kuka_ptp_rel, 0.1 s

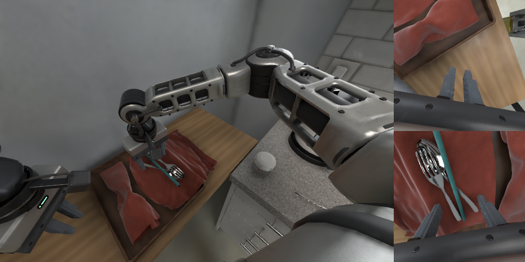R joints 89 15 -101 95 -95 77 58, 419 0 49, 5 3 -100, -39 92 0, 66. L joints 104 55 -105 140 -87 81 -27, 281 172 113, 0 0 -100, -93 36 0, 16. Torso joints 478. Base. Head -22 45. Camera 115 -31 444, 66 -27 -71, -37 -93 0

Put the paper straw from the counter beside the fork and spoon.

R: PTP_REL {A1 -0.55, A2 0.20, A3 -0.48, A4 0.21, A5 -0.19, A6 -0.05, A7 0.14}
R: GRIP(61.7)
